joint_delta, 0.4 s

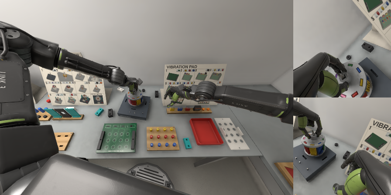R joints 92 38 -105 107 -111 35 -116, 479 -7 164, -17 38 -91, 91 42 0, 28, tips 15 17 124, 15 77 125, 6 43 74, -10 40 66, -21 39 59. L joints -59 138 36 111 52 -37 91, 523 213 150, 3 -5 -100, -100 3 -3, 19, tips 14 -29 124, 23 -64 125, 6 -62 125, -10 -43 56, -22 -41 51. Torso joints 443. Base. Camera 99 21 610, 64 16 -75, 25 -97 0

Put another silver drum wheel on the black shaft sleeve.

R500501500502499501502500t500500500i500500499m500500500r500500500l500500500 L495499500503495499504519t501511500i500488500m500487500r500501502l501500500 B500500500
